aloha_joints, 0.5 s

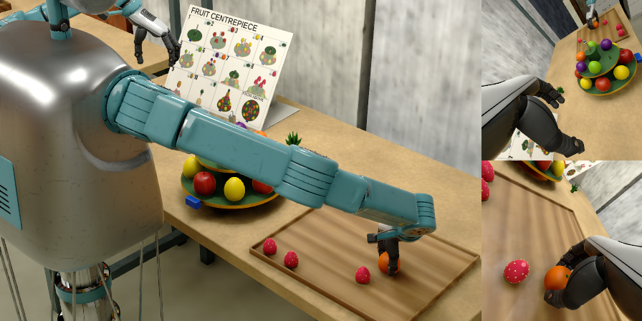R joints 59 69 -88 53 144 -51 -93, 430 -528 893, 0 0 -100, 68 73 0, 41, tips 15 18 124, 21 74 125, 4 74 125. L joints 61 57 -42 108 89 -78 -16, 460 237 1142, 0 0 -100, -53 85 0, 70, tips 15 -4 125, 21 -89 125, 4 -90 126. Torso joints 408. Base. Camera -697 -1176 1897, 62 60 -51, 69 -73 -2
[1.069, 0.999, -0.738, 1.884, 1.561, -1.354, -0.276, 0.73, 0.015, -0.004, 0.125, 0.021, -0.089, 0.125, 0.004, -0.090, 0.126, 1.022, 1.205, -1.539, 0.933, 2.521, -0.882, -1.619, 0.42, 0.015, 0.018, 0.124, 0.021, 0.074, 0.125, 0.004, 0.074, 0.125, 0.408, 0.000, 0.000, 0.000]

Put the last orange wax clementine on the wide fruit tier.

[1.069, 0.999, -0.737, 1.885, 1.562, -1.354, -0.276, 0.73, 0.015, -0.004, 0.125, 0.021, -0.088, 0.125, 0.004, -0.089, 0.126, 1.171, 1.365, -1.517, 1.189, 2.333, -0.932, -1.399, 0.27, 0.016, 0.038, 0.120, 0.020, 0.061, 0.122, 0.004, 0.067, 0.123, 0.408, 0.000, 0.000, 0.000]
